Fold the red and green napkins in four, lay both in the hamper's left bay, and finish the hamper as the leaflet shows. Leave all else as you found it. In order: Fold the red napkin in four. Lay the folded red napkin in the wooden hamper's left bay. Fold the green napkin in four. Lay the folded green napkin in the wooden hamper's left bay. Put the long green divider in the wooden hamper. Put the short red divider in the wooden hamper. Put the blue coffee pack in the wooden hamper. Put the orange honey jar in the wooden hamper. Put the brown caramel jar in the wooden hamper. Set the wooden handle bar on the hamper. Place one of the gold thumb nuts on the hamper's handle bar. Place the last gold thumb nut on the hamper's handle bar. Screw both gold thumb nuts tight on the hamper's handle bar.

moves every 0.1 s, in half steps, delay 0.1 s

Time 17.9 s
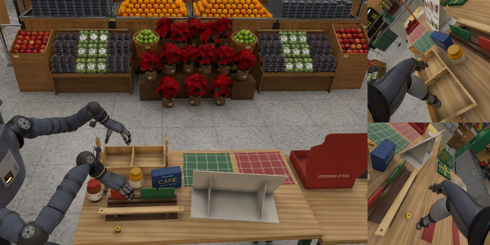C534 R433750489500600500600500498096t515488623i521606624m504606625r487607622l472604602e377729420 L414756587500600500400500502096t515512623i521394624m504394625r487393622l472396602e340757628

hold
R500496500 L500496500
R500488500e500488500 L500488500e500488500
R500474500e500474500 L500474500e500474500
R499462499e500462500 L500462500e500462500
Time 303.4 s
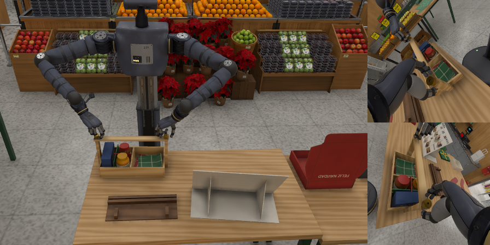C534 R386749593499600500590500456040t514519624i524574625m506574625r490540566l478539559e310673653 L478749596501600500600499496040t515481624i524426626m506426625r490460566l478461559e558669638

R503500500501442499500 L500500500500444500500
R500500500501448499500 L499502501500450500500e501472499
R500500500500452500500 L499500501500452500500
R500500500500452500500 L499498501500452500500
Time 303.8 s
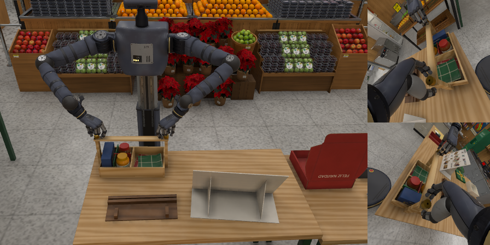C534 R386749593500600500600500497040t514519624i524574625m506574625r490540566l478539559e314674647 L478749596501600500593499538040t515481624i524426626m506426625r490460566l478461559e560662640

R500500500500444500500 L499500501500444500500
R501500501500436500500 L501500499500434500500
R501500501500430500500 L503500497500428500500
R500500500500418500500e549502445 L503500497497416500500e489554500
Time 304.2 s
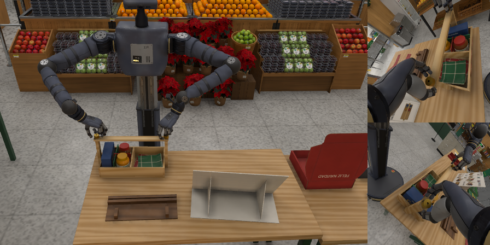C534 R386749593500600500593500537040t514519624i524574625m506574625r490540566l478539559e320677640 L478749597501600501570499571040t515481624i524426626m506426625r490460566l478461559e562669644

R499500499500404500500 L499500499497404500500
R500500497499398501500 L497498497499396499500
R500500500500396503500e565496443 L499498499500394500500e435556452
R500500500500394503500 L499500499500394500500
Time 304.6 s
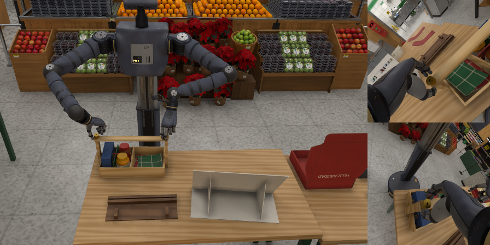C534 R386749593501600500549500587040t514519624i524574625m506574625r490540566l478539559e331678628 L478749596500600500510500600040t515481624i524426626m506426625r490460566l478461559e557682641

R500498500499398501500 L500502500500398497500
R500500500500430503500 L499502504501430496500
R500500500500470503500
L499500501501494499500
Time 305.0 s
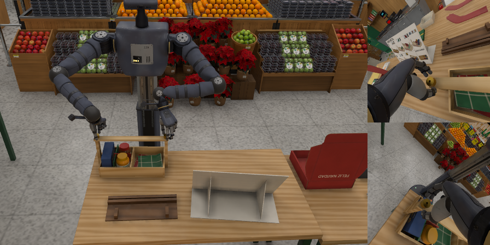C534 R386749593501600500484500599040t514519624i524574625m506574625r490540566l478539559e341677620 L478749596500600500445500584040t515481624i524426626m506426625r490460566l478461559e543692633

hold
Rt501502500i500497500m500498500 Lt500498500i500503500m500503500
Rt501510500i500489500m500490500 L500502500t500489500i500512500m500511500
Rt500511500i500488500m500489500 L499502501t500488500m500512500e499494496
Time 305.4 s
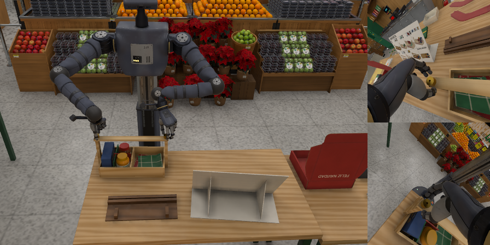C534 R387749593500600500481500598040t515519624i524573625m506574625r490540566l478539559e342677620 L478749596500600500443500582039t515480624i524426626m506426625r490460566l478461559e542693633

Rt500510500i499494500m500490500 L499502501i500506500m500505500
R499502501500504500500t500502501 L499500501500504500500t500501500i500502500m500501500
R499502501500536500500t501510497i498492498m500496498r500500499e486500509 L500502500500536500500t501489497i499508498m500507497r500500499
R500502500500576500500t503524491i498485495m500491495r500500497l501500498 L500502500500576500500t503475491i497516495m500515494r500500497l501500498
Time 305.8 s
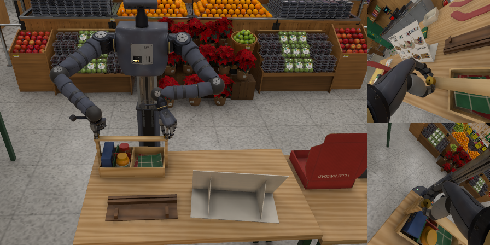C534 R386749593500600500485500599023t515527625i524565626m506563625r490540566l478539559e341677621 L477749596500600500446500584023t515473625i524435626m506434626r490460566l478461559e544691633

R500500500500598500500t504528489i498484494m500489494 L500500503500598500500t504465485i497519493m499518492
R499500501499604499500t505528489i498484494m499489495r500500497l501501497e439504547 L500498503500604500500t503468486i497516494m499515493r500500497l501500497e575440546
R499500501499606499500t506530488i497483494m499488495r500500497 L500498503500606500500t501469487i497517494m499516493r500500497
R499498501499606499500t507531487l501500498 L501498501501606501500t500472489i497515495m500515494r500500497l500500498
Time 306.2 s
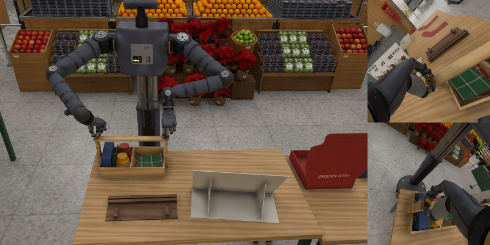C534 R386749593499600500544500590019t513529624i524563625m506562624r490540563l479539557e333678627 L477749596501600500504500600018t517470624i524438625m505437625r490460563l479461557e555682640

R500498503501596499500t507529488i497484494m500489495r500500497l500500498e440492561 L501500501501596501500t499475491i498514495m501514495r500500497l500500498e531440520
R500498503501582499500t507527490i498485495m500490496l500500498 L501500501500582503500t498478492i498513495m501512495r500500497l500499498
R500498503499572499500t507525491i498486495m500491496r500501497l500500498 L501500501500574503500t498481494i499511497m501511496l500499498
R501498504499562499500t507523491m500492496r500501497l500501498 L503500500500562503500t498483494i499509497m500509496r500499497l500499498
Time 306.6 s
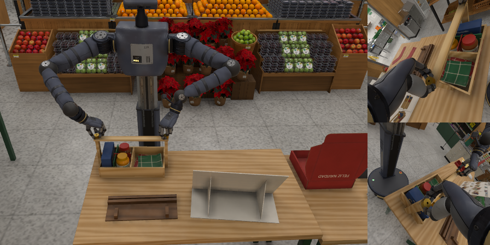C534 R386749592499600500592500540018t512529623i524563625m506562624r490540560l479540554e321677638 L478749597501600500568499574018t517471624i524438625m506436625r490460560l479460554e562670644

R501498504499552499500t507521493i497487496m500493497l500501498 L501500499500550500500t498484496i499508498m500509497l500499498e480440466
R501498504500546500500t508520493i497488496r500501498 L501500499500544500500t498485496i498507498m500508497l500499498e479460470
R501498504500546500500r500501499l500501499 L501500499500544500500r499499499e493496490
R501498504500548500500 L501500499500548500500e500536503
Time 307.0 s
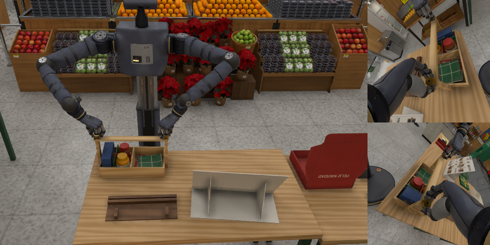C534 R386749592500600500600500501019t513529624i524564625m506562624r490541557l478541552e315676646 L478749597500600500591500541019t516472624i524439626m506437625r490459557l478459552e559659638

R501500504500554500500 L501500499500554500500t498485496r500498499e500554506
R501500504500560500500t507522492i498486495r500502499 L501500499500560500500
R501500504500562500500 L501500499500564500500
R503500506501564499500 L501498499500566500500
